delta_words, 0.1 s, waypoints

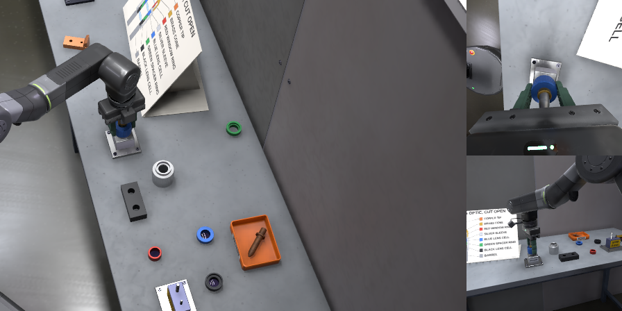R -119 1504 1025, 0 100 0, 84 0 54, 46. Camera 1582, 10 84 53, 99 -12 0

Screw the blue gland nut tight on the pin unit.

R right 1 near 1 cw 7 close 10
